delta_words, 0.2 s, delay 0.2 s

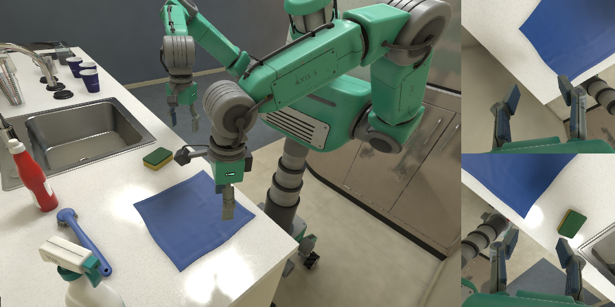R -120 378 650, 0 100 1, -94 0 34, 63. L 10 387 354, 0 100 0, -22 0 98, 63. Base. Camera 1485, 4 59 81, 100 -6 0

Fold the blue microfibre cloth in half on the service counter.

R left 44 down 38 near 78 tipnear 1 ccw 29 close 37 L left 49 down 35 near 10 cw 28 close 37 B500500500
